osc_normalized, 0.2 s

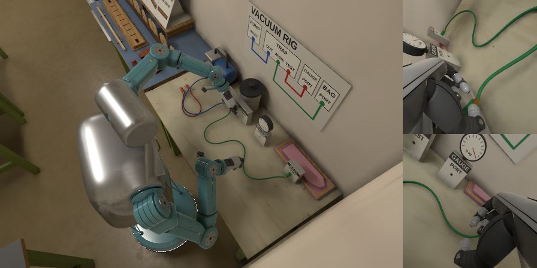R 431 -127 93, 12 1 -99, 99 2 12, 14, tips 17 26 106, 17 68 108, 6 43 74. L 578 193 53, 20 4 -98, -17 99 0, 14, tips 17 -27 106, 17 -67 107, 7 -44 68. Base. Camera 198 -499 1179, 14 48 -87, 92 -38 -6

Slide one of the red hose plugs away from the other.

[0.000, 0.000, 0.000, 0.000, 0.000, 0.000, 0.71, 0.000, 0.000, 0.000, 0.000, 0.000, 0.000, 0.000, 0.000, 0.000, -0.055, 0.003, 0.075, 0.000, -0.004, 0.014, 0.72, 0.006, -0.003, 0.000, 0.000, 0.000, 0.000, 0.000, 0.004, 0.022, 0.000, 0.000, 0.000]
